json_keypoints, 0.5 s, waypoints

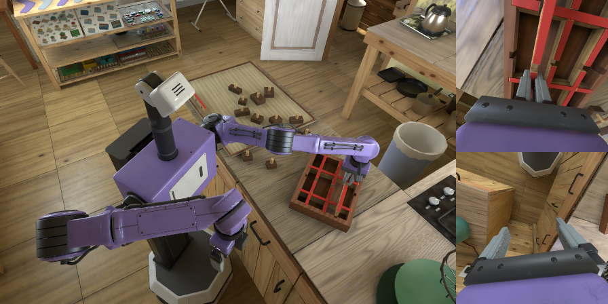R 392 -160 337, 0 0 -100, 0 100 0, 94. L 602 443 91, 0 0 -100, -100 -7 0, 11. Base. Camera 551 -412 1067, -36 56 -75, 84 54 0
{"right": {"points": [391.7, -160.1, 456.8, 391.8, -217.0, 336.7, 391.7, -103.0, 336.8]}, "left": {"points": [602.4, 443.2, 210.6, 586.4, 442.3, 90.7, 617.3, 444.4, 90.6]}, "base": [0.0, 0.0, 0.000]}

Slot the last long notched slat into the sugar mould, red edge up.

{"right": {"points": [391.5, -160.3, 456.8, 391.6, -217.2, 336.7, 391.6, -103.2, 336.8]}, "left": {"points": [603.6, 443.3, 205.3, 593.1, 442.7, 85.4, 613.0, 444.1, 85.3]}}
